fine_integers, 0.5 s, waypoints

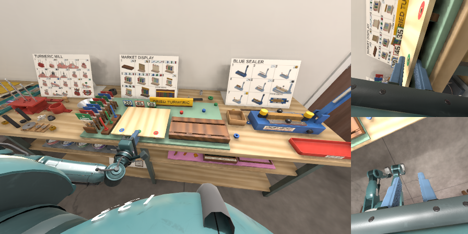R 358 -340 332, 0 0 -100, 0 -100 0, 35. L 427 295 35, 98 14 -15, -15 -2 -99, 20. Base. Head 14 42. Camera 111 20 489, 72 18 -67, 24 -97 0
35817,-33973,33194,-31401,-34,-57,3450,42733,29537,3520,-13949,12094,-10386,1990,0,0,0,2448,7314

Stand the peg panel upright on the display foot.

35817,-33946,33204,-31402,-36,-57,3450,42791,29599,3526,-13947,12108,-10375,0,1,1,0,2475,7324
